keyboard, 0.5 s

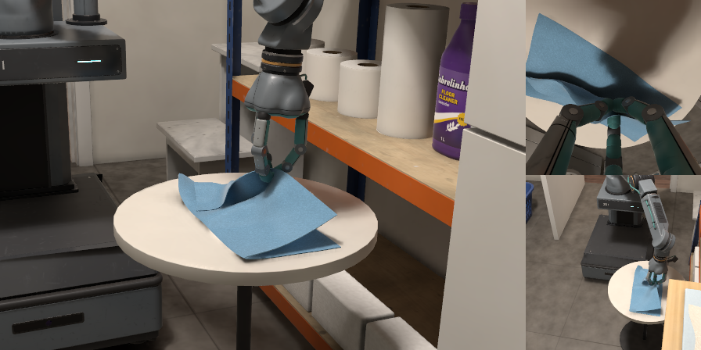R 22 359 1075, -7 100 -5, 51 -1 -86, 1, tips 0 -7 146, 6 2 145, -9 6 147. Camera 896, 1 32 95, 100 -3 0

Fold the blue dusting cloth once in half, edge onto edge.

> d5 f31 w4 k5 e16 x1
